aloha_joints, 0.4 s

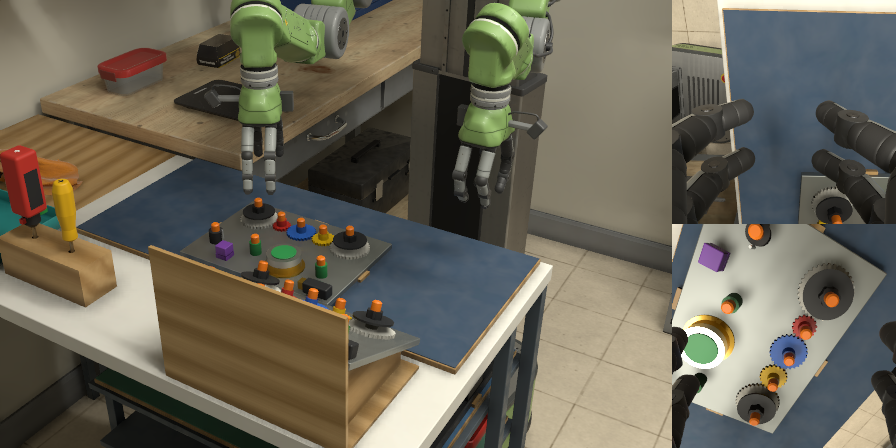R joints -20 13 46 57 112 157 -84, 543 -25 154, 1 0 -100, -80 -60 -1, 124, tips 18 -70 147, 18 70 147, -18 70 147, -18 -70 147. L joints 19 -42 88 70 112 157 -81, 386 305 153, 0 0 -100, 99 12 0, 40, tips 19 28 147, 18 -28 147, -18 -28 146, -18 28 146. Torso joints 793. Base. Camera 1470 883 793, -67 -54 -50, -63 78 -1
[0.335, -0.737, 1.536, 1.228, 1.952, 2.744, -1.407, 0.31, 0.019, 0.028, 0.147, 0.018, -0.028, 0.147, -0.018, -0.028, 0.146, -0.018, 0.028, 0.146, -0.357, 0.229, 0.809, 0.999, 1.953, 2.746, -1.471, 0.99, 0.018, -0.070, 0.147, 0.018, 0.070, 0.147, -0.018, 0.070, 0.147, -0.018, -0.070, 0.147, 0.793, 0.000, 0.000, 0.000]

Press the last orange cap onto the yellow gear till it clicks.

[0.335, -0.738, 1.536, 1.229, 1.952, 2.744, -1.407, 0.32, 0.019, 0.028, 0.147, 0.018, -0.028, 0.146, -0.018, -0.029, 0.147, -0.018, 0.028, 0.146, -0.240, 0.249, 0.836, 0.968, 1.888, 2.817, -1.365, 1.00, 0.018, -0.071, 0.147, 0.018, 0.071, 0.147, -0.018, 0.071, 0.147, -0.018, -0.071, 0.147, 0.793, 0.000, 0.000, 0.000]
